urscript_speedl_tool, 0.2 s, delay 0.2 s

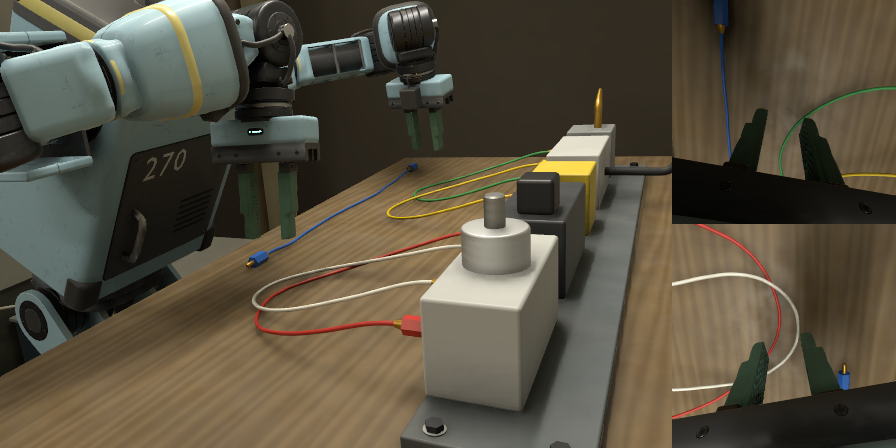R -92 188 675, -5 98 -17, -95 0 30, 32. L 152 188 1157, 11 98 14, 81 0 -59, 32. Base. Camera 263, -3 27 96, 100 9 0

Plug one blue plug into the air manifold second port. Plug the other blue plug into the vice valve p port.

speedl(in_tool([0.027, 0.036, 0.017, -0.03, 0.01, 0.18]), a=5) # right
rq_move(180) # right
speedl(in_tool([0.001, -0.037, 0.011, 0.02, 0.00, -0.19]), a=5) # left
rq_move(180) # left
set_base([0.000, 0.000, 0.00])
